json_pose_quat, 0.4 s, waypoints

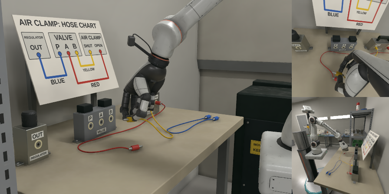R 554 56 84, -6 43 -90, 74 -59 -33, 0, tips 24 50 154, 29 80 156, 9 64 89, -14 61 79, -31 60 72. Base. Camera 190 891 338, 35 -92 -19, -93 -36 0
{"arm": {"position": [0.554, 0.056, 0.084], "rotation": [0.215, -0.889, -0.399, -0.065], "gripper": 0.000, "thumb": [0.024, 0.050, 0.154], "index": [0.029, 0.080, 0.156], "middle": [0.009, 0.064, 0.089], "ring": [-0.014, 0.061, 0.079], "little": [-0.031, 0.060, 0.072]}, "base": [0.000, 0.000, 0.000]}

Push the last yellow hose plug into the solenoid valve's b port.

{"arm": {"position": [0.572, 0.005, 0.076], "rotation": [0.184, -0.957, -0.194, -0.110], "thumb": [0.027, 0.068, 0.146], "index": [0.029, 0.063, 0.147], "ring": [-0.015, 0.061, 0.079], "little": [-0.031, 0.059, 0.072]}}
